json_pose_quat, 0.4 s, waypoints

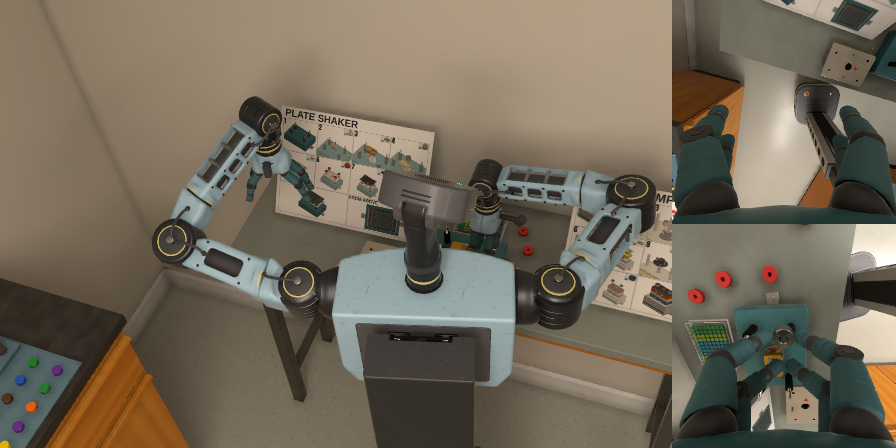R 412 -112 130, 0 -1 -100, -96 29 -1, 18, tips 19 -18 131, 19 17 131, -19 9 129, -19 -8 129. L 379 347 345, 0 0 -100, 0 -100 0, 112, tips 19 66 131, 19 -66 131, -19 -66 131, -19 66 131. Base. Camera -830 -96 1638, 64 17 -75, 12 -98 -12
{"right": {"position": [0.412, -0.112, 0.130], "rotation": [0.002, 0.596, -0.803, 0.006], "gripper": 0.018, "thumb": [0.019, -0.018, 0.131], "index": [0.019, 0.017, 0.131], "middle": [-0.019, 0.009, 0.129], "ring": [-0.019, -0.008, 0.129]}, "left": {"position": [0.379, 0.347, 0.345], "rotation": [0.001, 1.000, 0.000, -0.001], "gripper": 0.112, "thumb": [0.019, 0.066, 0.131], "index": [0.019, -0.066, 0.131], "middle": [-0.019, -0.066, 0.131], "ring": [-0.019, 0.066, 0.131]}, "base": [0.000, 0.000, 0.000]}

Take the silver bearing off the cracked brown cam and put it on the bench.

{"right": {"position": [0.366, -0.183, 0.092], "rotation": [0.018, 0.588, -0.809, 0.010], "gripper": 0.003, "thumb": [0.019, -0.015, 0.130], "index": [0.019, 0.012, 0.129], "middle": [-0.019, 0.008, 0.129], "ring": [-0.019, -0.007, 0.129]}, "left": {"rotation": [0.000, 1.000, 0.000, -0.001]}}
